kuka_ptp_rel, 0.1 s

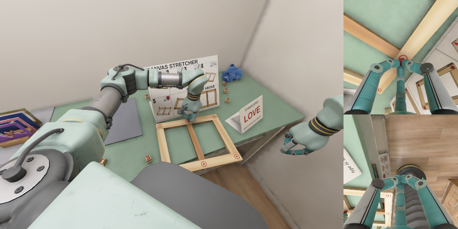R joints 94 48 -99 101 -119 99 7, 504 -268 952, 0 1 -100, -96 -26 -1, 0, tips 0 -6 146, 4 3 147, -5 3 147. L joints 81 30 -89 91 -131 104 131, 531 147 898, 0 0 -100, -22 97 0, 6, tips 0 11 146, 9 -5 147, -9 -6 147. Torso joints 388. Base. Head 27 48. Camera 97 35 1420, 59 30 -75, 45 -89 0

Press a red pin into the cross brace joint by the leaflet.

R: GRIP(47.9)
L: PTP_REL {A1 -0.25, A2 -0.08, A3 -0.02, A4 -0.17, A5 -0.11, A6 -0.21, A7 0.03}
L: GRIP(1.4)
L: SET_thumb({thumb_x 0.0, thumb_y 1.9, thumb_z 0.0})
L: SET_index({index_x -1.0, index_y 1.0, index_z 0.1})
L: SET_middle({middle_x 1.0, middle_y 1.0, middle_z 0.1})
